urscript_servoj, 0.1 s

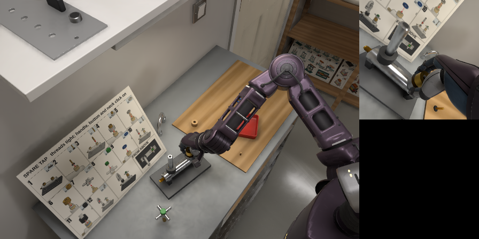R joints 117 23 -130 116 -120 61 -69, 500 -55 87, -1 0 -100, 99 -13 -1, 29, tips 14 19 104, 20 60 105, 4 60 105, -8 34 52, -17 33 47. Torso joints 692. Base. Camera 193 365 965, 39 -47 -79, -78 -63 -1
servoj([2.0459, 0.4015, -2.2691, 2.0312, -2.0889, 1.0731, -1.2019])
rq_move(165)
set_thumb([0.014, 0.019, 0.104])
set_index([0.020, 0.060, 0.105])
set_middle([0.004, 0.060, 0.105])
set_ring([-0.008, 0.034, 0.052])
set_little([-0.017, 0.033, 0.047])
set_torso([0.692])
set_base([0.000, 0.000, 0.0000])

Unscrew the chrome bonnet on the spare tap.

servoj([1.9910, 0.5846, -2.2160, 2.0381, -2.1595, 0.8077, -1.7313])
rq_move(212)
set_thumb([0.015, 0.048, 0.094])
set_index([0.018, 0.045, 0.101])
set_middle([0.005, 0.045, 0.100])
set_ring([-0.008, 0.034, 0.051])
set_little([-0.017, 0.033, 0.045])
